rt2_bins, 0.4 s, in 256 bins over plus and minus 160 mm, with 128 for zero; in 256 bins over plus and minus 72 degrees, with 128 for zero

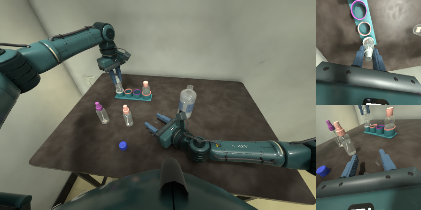R 424 53 34, 63 75 -21, 76 -65 0, 56. L 607 252 100, 0 0 -100, -86 51 0, 22. Base. Head 5 45. Camera 110 7 442, 70 6 -71, 9 -100 0

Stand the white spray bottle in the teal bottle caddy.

0 128 128 128 128 128 128 124 128 128 121 128 128 128 255 128 128 128 128 128
